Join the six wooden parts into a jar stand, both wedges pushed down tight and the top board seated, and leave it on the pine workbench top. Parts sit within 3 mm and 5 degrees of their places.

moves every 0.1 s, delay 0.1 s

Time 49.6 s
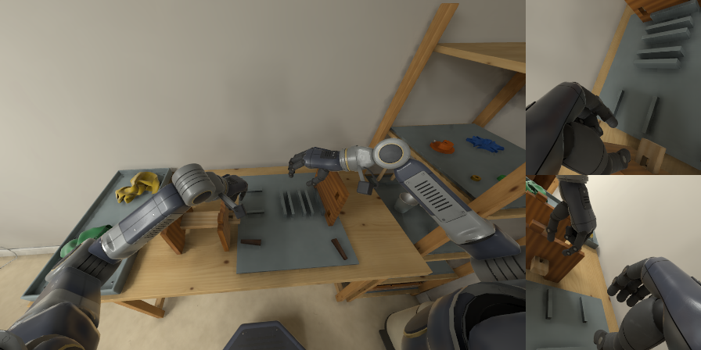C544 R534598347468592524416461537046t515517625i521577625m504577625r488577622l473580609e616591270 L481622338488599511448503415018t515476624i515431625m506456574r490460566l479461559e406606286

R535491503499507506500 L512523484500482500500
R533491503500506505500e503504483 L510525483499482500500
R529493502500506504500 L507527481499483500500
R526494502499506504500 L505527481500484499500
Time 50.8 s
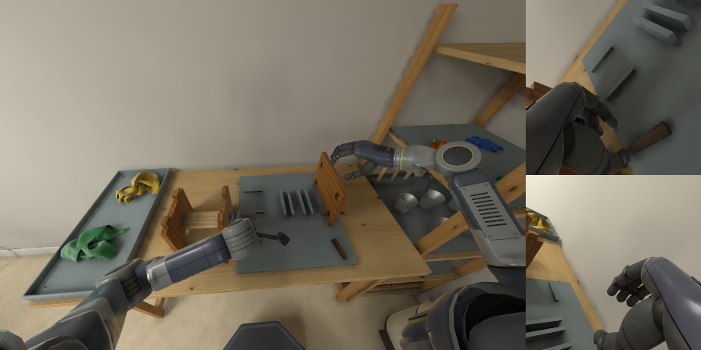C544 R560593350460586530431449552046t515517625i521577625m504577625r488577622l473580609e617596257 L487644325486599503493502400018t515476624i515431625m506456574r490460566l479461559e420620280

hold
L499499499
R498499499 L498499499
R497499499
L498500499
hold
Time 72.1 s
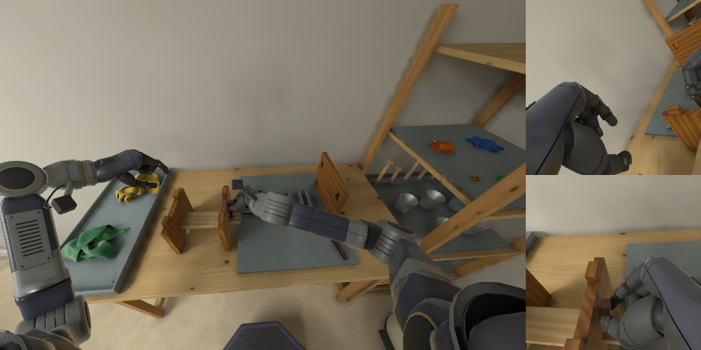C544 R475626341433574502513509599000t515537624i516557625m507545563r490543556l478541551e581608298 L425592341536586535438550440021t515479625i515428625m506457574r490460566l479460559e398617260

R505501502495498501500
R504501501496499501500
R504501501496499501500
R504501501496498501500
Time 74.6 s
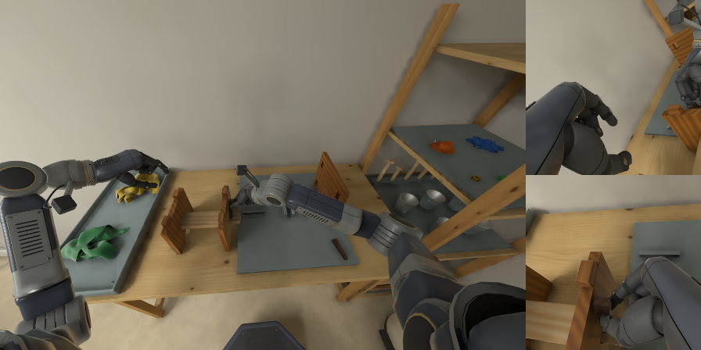C544 R474631345432572486507526596000t515537624i516557625m507545563r490543556l478541551e581605300 L425592341536586535438550440021t515479625i515428625m506457574r490460566l479460559e399617260

R501501490512500500500e504508490
R501502492510500500500
R501504494508500499500
R500504495507500499500
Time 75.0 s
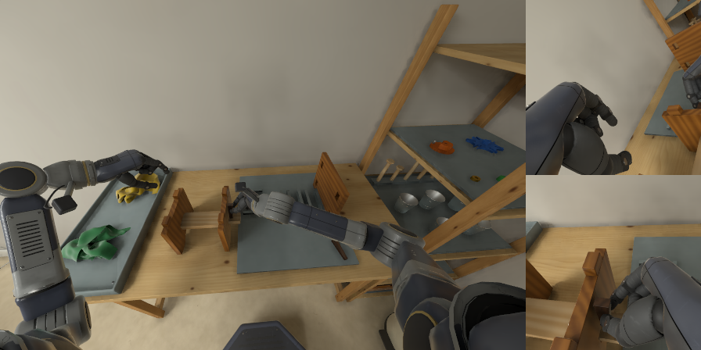C544 R474632342432574500507507600000t515537624i516557625m507545563r490543556l478541551e582611295 L425592341536586535438550440021t515479625i515428625m506457574r490460566l479460559e399618260

R500502496
hold
hold
R501502499501499500500
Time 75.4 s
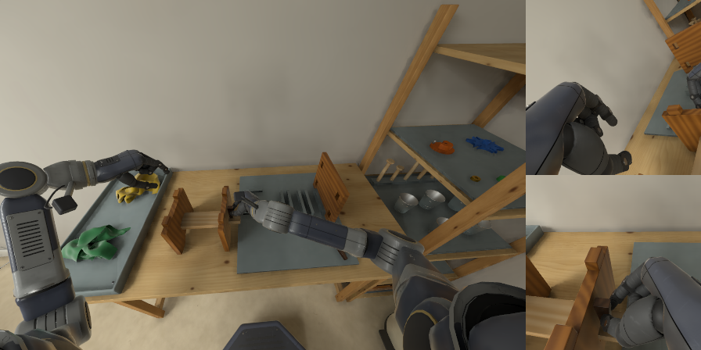C544 R474633341433574503507502600000t515537624i516557625m507545563r490543556l478541551e582612294 L425592341536586535438550440021t515479625i515428625m506457574r490460566l479460559e399618260

R500505499502498500500
R500506499
R501506500
R501507500
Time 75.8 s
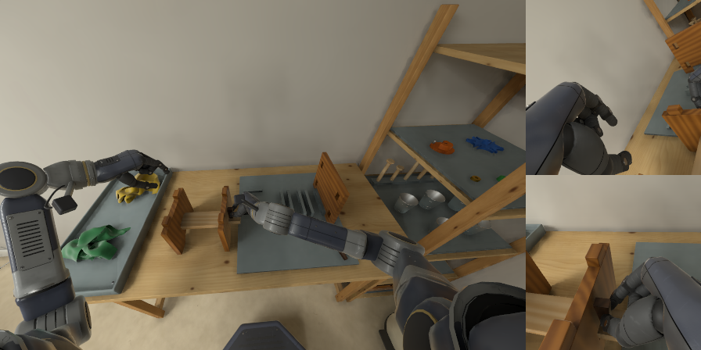C544 R474635341433574503505500600000t515537624i516557625m507545563r490543556l478541551e582613293 L425592341536586535438550440021t515479625i515428625m506457574r490460566l479460559e399617260

R500508499
R499507498500500501500
R500506499
R500505499
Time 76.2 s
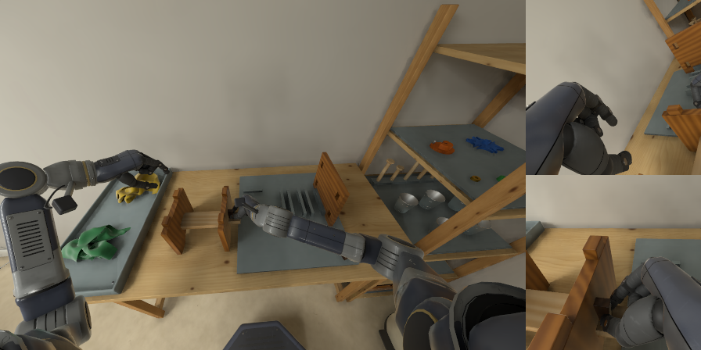C544 R474639341432574503505501600000t515537624i516557625m507545563r490543556l478541551e582615291 L425592341536586535438550440021t515479625i515428625m506457574r490460566l479460559e399617260

R500505499
hold
hold
hold
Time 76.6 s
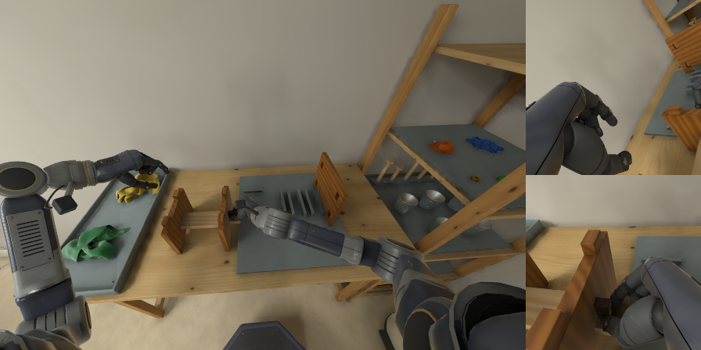C544 R473640341432573503505501600000t515537624i516557625m507545563r490543556l478541551e582616290 L425592341536586535438550440021t515479625i515428625m506457574r490460566l479460559e398618260

R500501499e500498503
R500502499
R500503499
hold
hold
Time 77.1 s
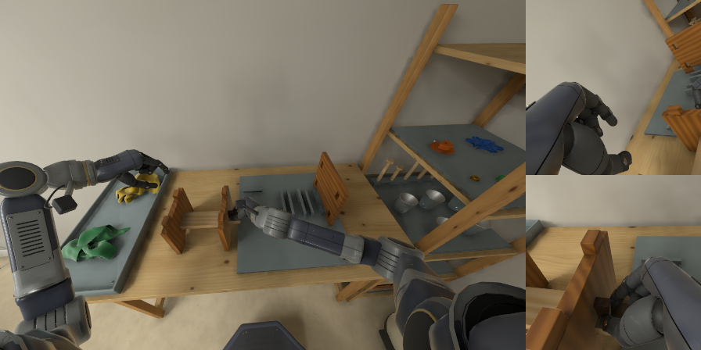C544 R473640341432573503505501600000t516537624i516557625m507545563r490543556l478541551e582615291 L425592342536586535438550440021t515479625i515428625m506457574r490460566l479460559e398617260

R500504500
R500505500
R500506499
hold
hold
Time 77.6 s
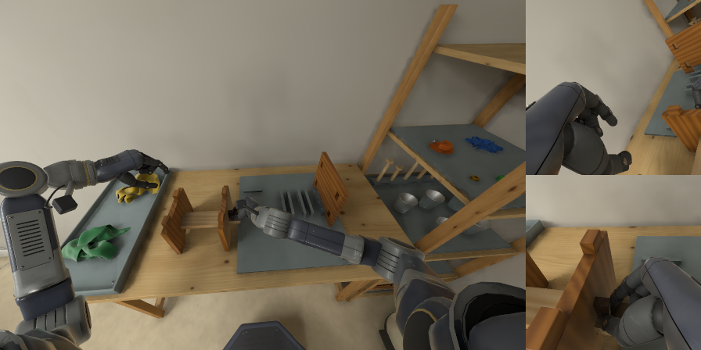C544 R473641341432573503505500600000t517537624i516557625m507545563r490543556l478541551e582615291 L425592342536586535438550440021t515479625i515428625m506457574r490460566l479460559e398617260

R499507499
hold
R499508499
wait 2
R499506499t500506498i501495498
R499504499t499500500i500499500
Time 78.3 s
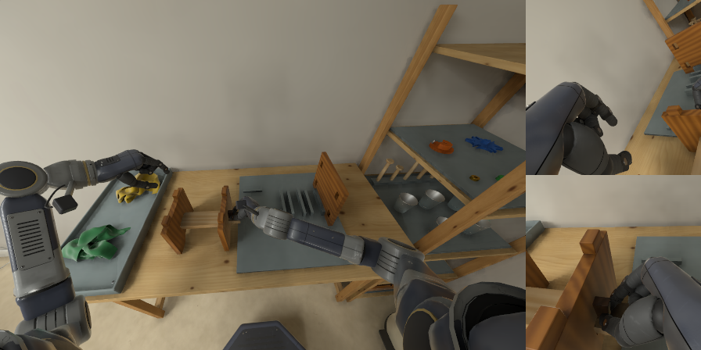C544 R473641342431573503505500600000t517537623i517557625m507545563r490543556l478541551e582615291 L425592342536586535438550440021t515479625i515428625m506457574r490460566l479460559e398617261

R500501498t500498500i500501500
R500499497t500497500i499503500
R499497498t500496500i499504500
R499495498t500496500
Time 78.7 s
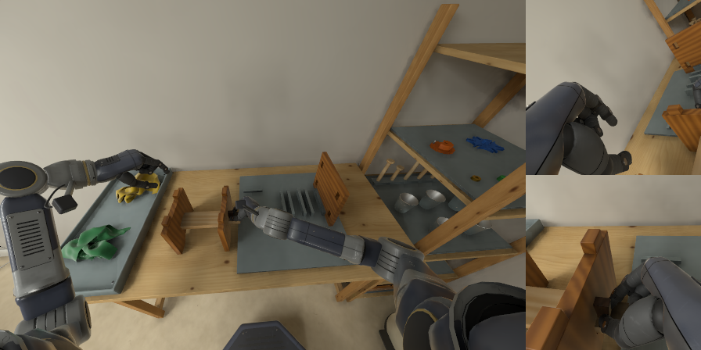C544 R473640341432574503505501600004t517534623i516561625m507545563r490543556l478541551e582615290 L425592341536586535438550440021t515479625i515428625m506457574r490460566l479460559e399617260

R499494499i500502500
R499494500t499497500i499502500m500498503r500498504l500499504
R499496500m500498504r500499504l500499503
Rt499498501i500502501m500498505r500497504l501497504
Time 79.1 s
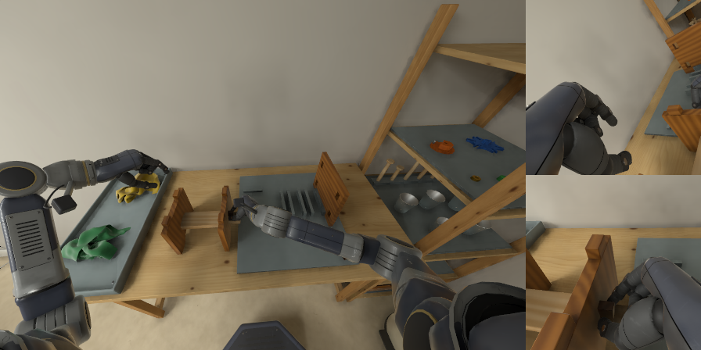C544 R473638341432573503505501600008t516530623i515564625m507543565r490541559l478541553e581615292 L425592341536586535438550440021t515479625i515428625m506457574r490460566l479460559e398617260

Ri500501500m500500506r500499505l501499504
hold
Rt500503500i500495500m500501506r500500505l500500504
Rt500505500i500496500
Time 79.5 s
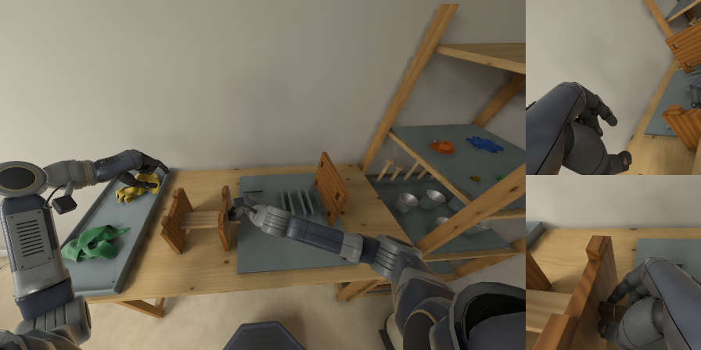C544 R472638341432573503505501600009t515530624i515564625m507543572r490540564l479539558e581615292 L425592341536586535438550440021t515479625i515428625m506457574r490460566l479460559e398617260

Ri500495500
Rt500504500i501495500
Rt500504500i501495500
Rt500504500i500499500
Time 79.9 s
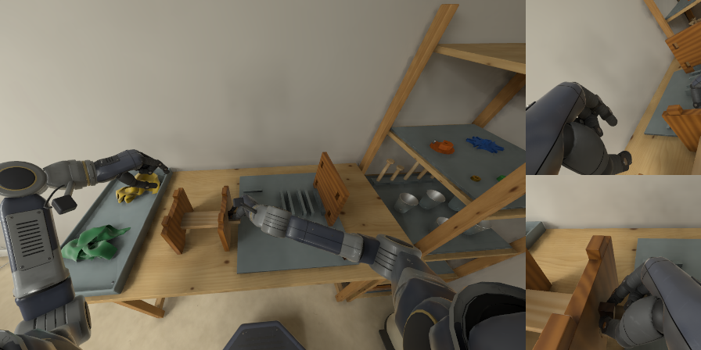C544 R472638341432573503505501600002t515534625i516559626m507544575r490540566l478539559e581615291 L425592341536586535438550440021t515479625i515428625m506457574r490460566l479460559e398617260

Rt500503499i500495499m500500499
Rt500508497i501490496m500500497r500501498l501501498
Rt501513495i503484494r500500497
Rt501514495m500500497r500500497l501500497
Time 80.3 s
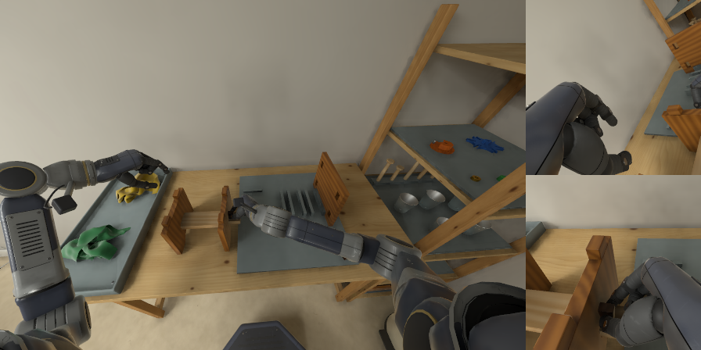C544 R472638341432573503505501600000t515535624i516557625m507544572r490541564l479540558e581615291 L425592341536586535438550440021t515479625i515428625m506457574r490460566l479460559e399617260

Rt501515495m500500497r500500497l500500498
Rm500500497r500500497l500500498
Rm500500497r500500497l500500498
R501499499
Rt502514495m500500497r500501497l500501498
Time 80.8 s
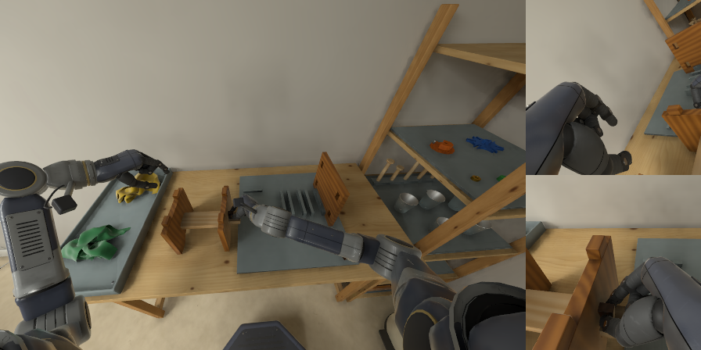C544 R472638341432573503505501600000t515535624i517557625m507544568r490540560l479539555e581615291 L425592341536586535438550440021t515479625i515428625m506457574r490460566l479460559e398617260

R501500499
R501501499m500500497r500501497l500501498
R501502499
Rm500501498r500501498l500501498
hold
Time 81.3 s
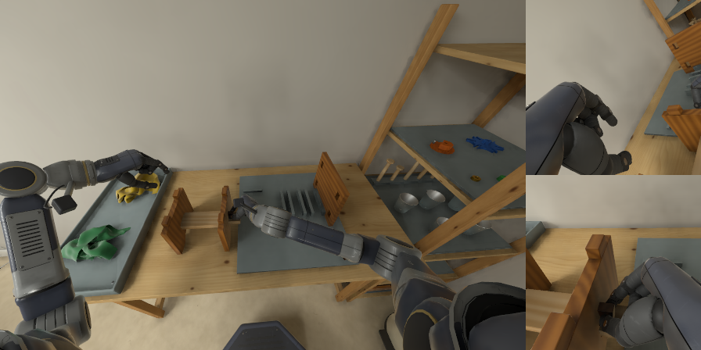C544 R473639341432573503505501600000t516536624i517557625m507544565r490541557l479541552e581615291 L425592341536586535438550440021t515479625i515428625m506457574r490460566l479460559e398617260

hold
R501501499m500500499r499501500
R501502499
Re501497502
R501502499
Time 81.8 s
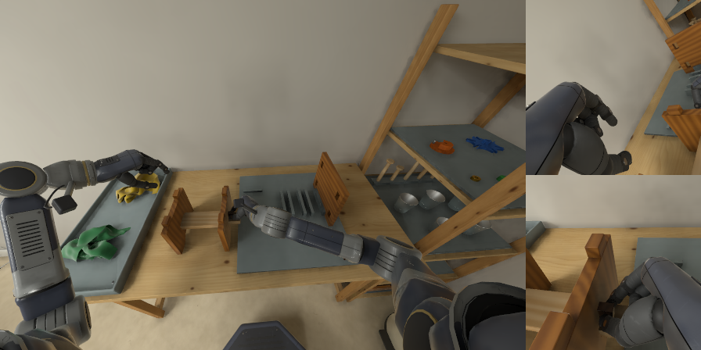C544 R473639341432573503505501600000t516536624i517557625m507545563r490542556l478542551e581615291 L425592341536586535438550440021t515479625i515428625m506457574r490460566l479460559e399617260

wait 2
Rt501510497i501490497
Rt500504499i500496499
R501501499t500499500i500501500
Rt500498500i500502500
Rt500497500i500503500
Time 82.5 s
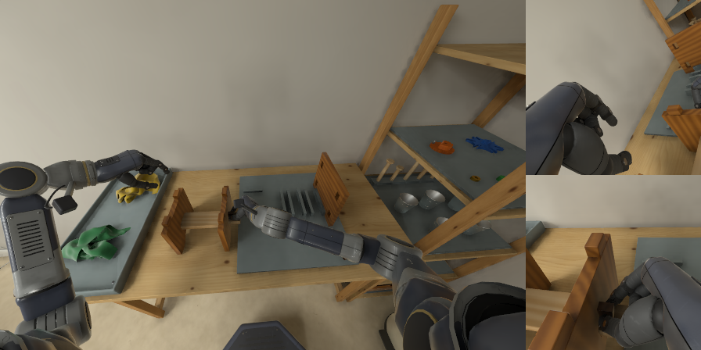C544 R473639341432573503505501600002t517535624i517558626m507545563r490543556l478542551e581615291 L425592342536586535438550440021t515479625i515428625m506457574r490460566l479460559e399618260

Rt500496500i500504500
Rt499490500i499510500m500499505r500499502l500500503
Rt499492500m500499506r500498506l500499503
Rm499500507r500500505l501498506
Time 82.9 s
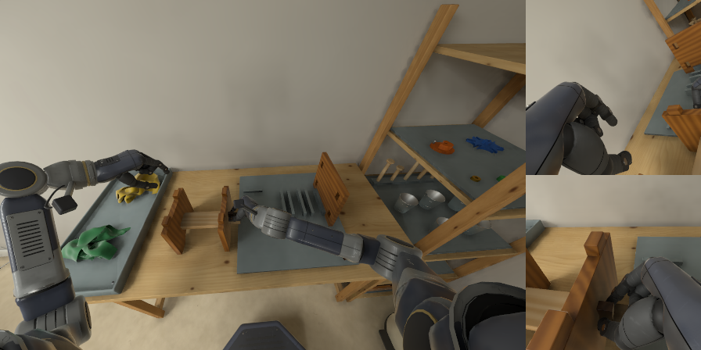C544 R473640341432574503505501600010t516529624i517564626m507544564r490542557l478542552e581615291 L425592341536586535438550440021t515479625i515428625m506457574r490460566l479460559e399617260

Ri499502500m499500506r500499503
Rm500500505r500500502l500500503
Rm500500502r500500502l500500502
Rm500500502r500500502
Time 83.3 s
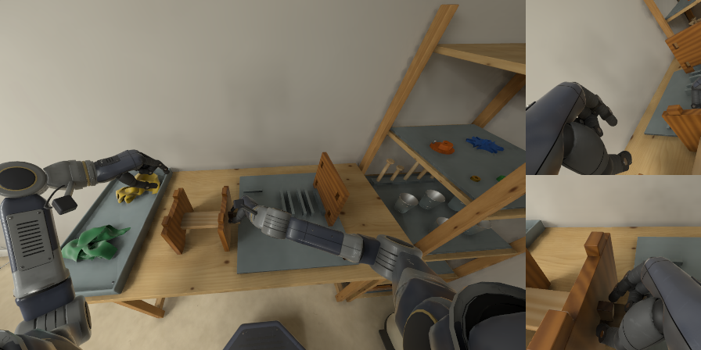C544 R473640341432573503505501600018t515524624i515570626m506543573r490541563l478540558e581615291 L425592341536586535438550440021t515479625i515428625m506457574r490460566l479460559e399617260

Rr500500502
R502497499r500500502l500500501
R505488499r500500502
R508476499r500499501
R508465499l501499500e506484513
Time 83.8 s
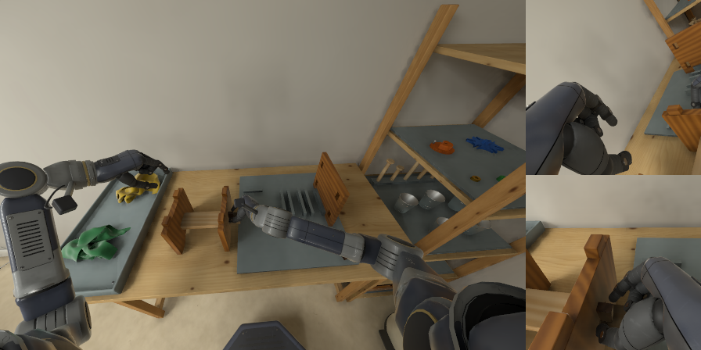C544 R474637341432573503505501600018t515524624i515570626m506543574r490541565l478540559e582614292 L425592341536586535438550440021t515479625i515428625m506457574r490460566l479460559e399617260

R507459499499501500500e504479518
R514462495498504498500e504482513
R525471492498509497500e507488505
R536488489498513496500e512497495
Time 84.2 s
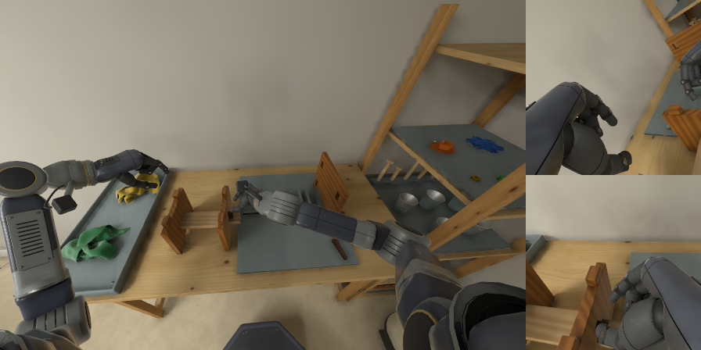C544 R478621340433574504508502600018t515524624i515570626m506543574r490540566l479539559e584606297 L425592341536586535438550440021t515479625i515428625m506457574r490460566l479460559e399617260

R542504487497515494500e514505487
R544512486496516494500e514507483
R543514486496516494500e514507481
R543514487496516494500e513506481
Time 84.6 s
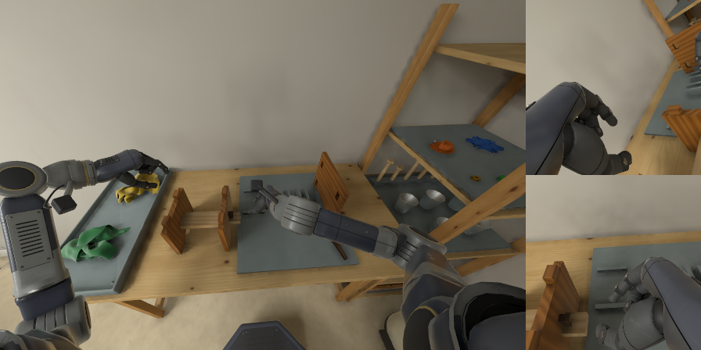C544 R498621335442580516533505594018t515524624i515570626m506543574r490540566l479539559e592608290 L425592341536586535438550440021t515479625i515428625m506457574r490460566l479460559e398617260

R543514488496516494500e513505482
R543514487496516493500e512505483
R542513486496517493500e511504482
R542513486496517494500e511503481
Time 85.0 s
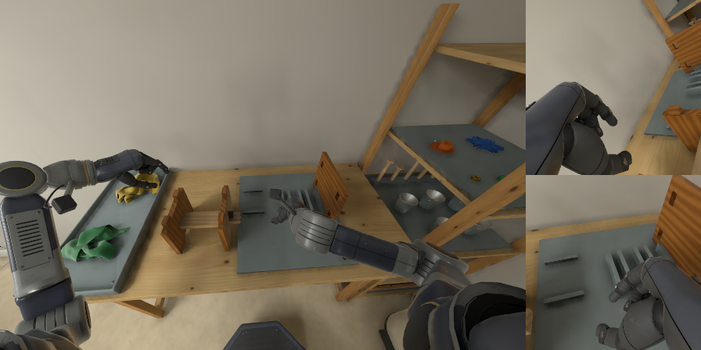C544 R515626330453585523553506585018t515524624i515570626m506543574r490540566l479539559e597609284 L425592341536586535438550440021t515479625i515428625m506457574r490460566l479460559e398617260

R542513487496516494500e512502481
R543514486495516494500e513501479
R543515485496516494500e513499477
R543515486496517493500e513498477
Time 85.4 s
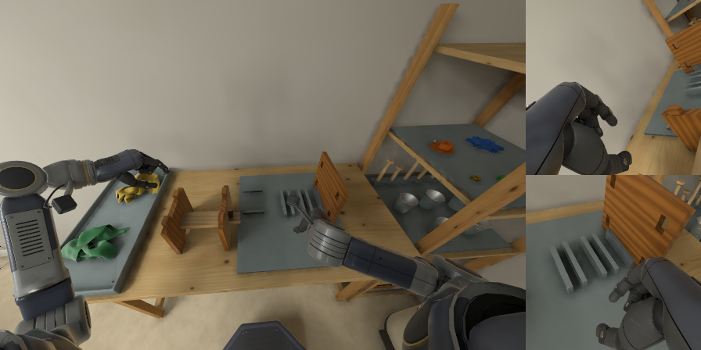C544 R536633324469591528575506566018t515524624i515570626m506543574r490540566l479539559e604610271 L425592342536586535438550440021t515479625i515428625m506457574r490460566l479460559e398617260

R542514487496516493500e511497479
R541513488496516494500e511496479
R542512490496516494500e511496479
R538511491496514495500e509495480
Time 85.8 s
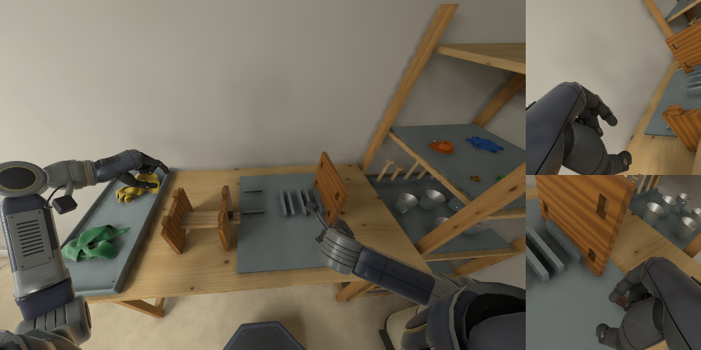C544 R555640318485595528589501545018t515524624i515570626m506543574r490540566l479539559e609608261 L425592342536586535438550440021t515479625i515428625m506457574r490460566l479460559e398617260

R532509491497512495500e507496483
R524507493498509496500e505497488
R517505495498506497500e503499493
R509502496499503499500e501500497
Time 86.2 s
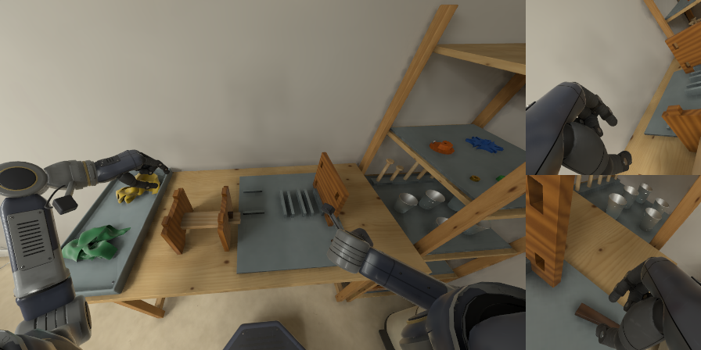C544 R569644315495596526595497530018t515524624i515570626m506543574r490540566l479539559e612607255 L425592342536586535438550440021t515479625i515428625m506457574r490460566l479460559e398618260

hold
hold
hold
hold
hold
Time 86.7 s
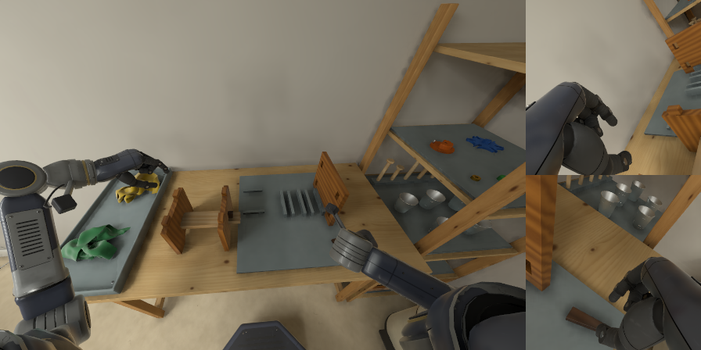C544 R570644315496597525596497528018t515524624i515570626m506543574r490540566l479539559e612606254 L425592342536586535438550440021t515479625i515428625m506457574r490460566l479460559e398617260

R500500499
R499501499
hold
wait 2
R500509499
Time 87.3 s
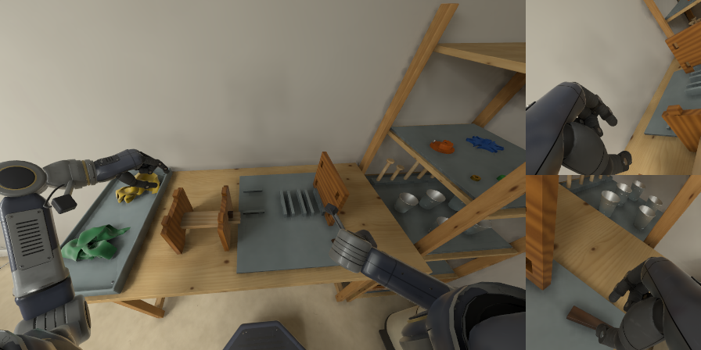C544 R570644315496597525596497528018t515524624i515570626m506543574r490540566l479539559e612607254 L425592342536586535438550440021t515479625i515428625m506457574r490460566l479460559e398617260

R500519498500501500500
R501522497
R501520498
R500518499
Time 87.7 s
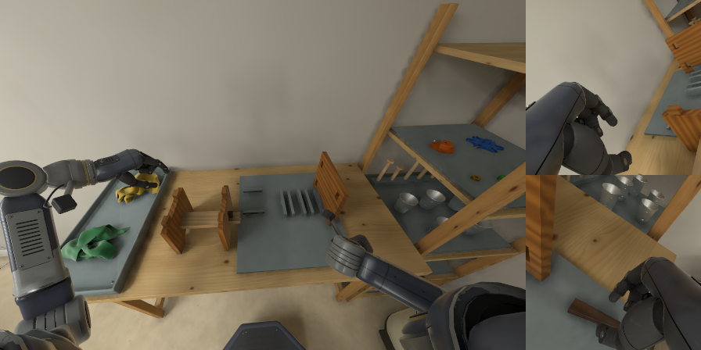C544 R570652314496597525596496528018t515524624i515570626m506543574r490540566l479539559e612607253 L425592342536586535438550440021t515479625i515428625m506457574r490460566l479460559e398617260

R500515499
R501508499
hold
R500500499
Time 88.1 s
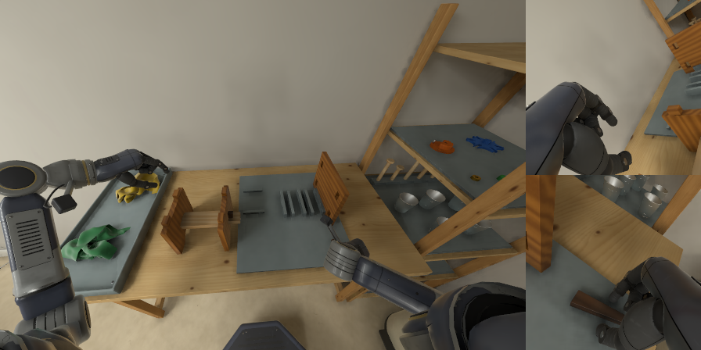C544 R570657314496597525596497528018t515524624i515570626m506543574r490540566l479539559e611608251 L425592342536586535438550440021t515479625i515428625m506457574r490460566l479460559e398617260

R500500499e500498502
Re501498502
hold
Rt500503500i500494499
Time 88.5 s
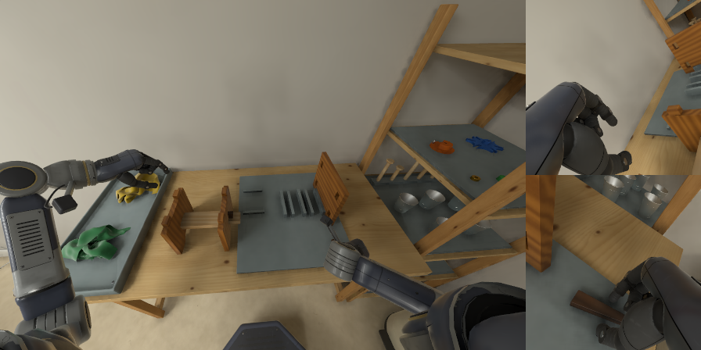C544 R570657314496597525596497528018t515524624i515570626m506543574r490540566l479539559e611608252 L425592342536586535438550440021t515479625i515428625m506457574r490460566l479460559e398617260

Rt500504500
R500501499i500494500
Rt499504500i500496500
R500500500t499504500i500496500
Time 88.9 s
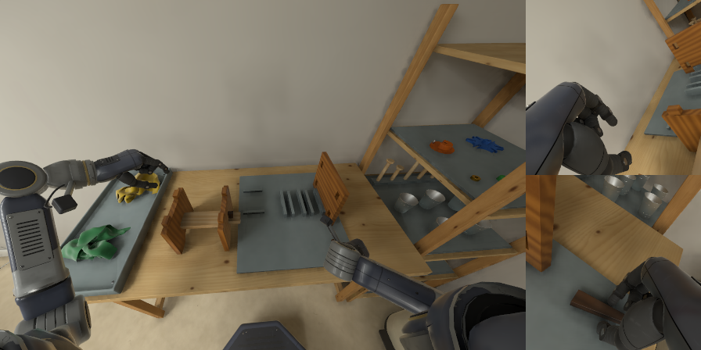C544 R570657314496597525596497528012t516527624i515564625m506543574r490540566l479539559e611608252 L425592342536586535438550440021t515479625i515428625m506457574r490460566l479460559e398617260

Rt499504500i500495500
Rt500504500
R501500499t500504500i501495500
R501499499t500505500i501495500
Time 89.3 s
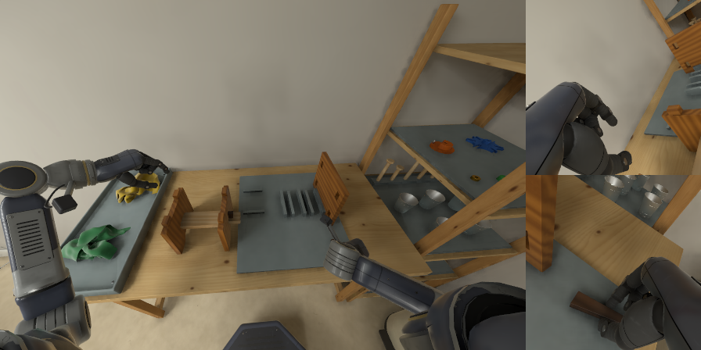C544 R570657314496597525596497528005t515531625i516559626m506543574r490540566l479539559e611608252 L425592342536586535438550440021t515479625i515428625m506457574r490460566l479460559e398617260

Rt499501500i500498500
R501498499t500506498i500495498m500500499
R500495499t501510497i502490496m500500497r500500497l500500498
R500492499t501507498i501494498
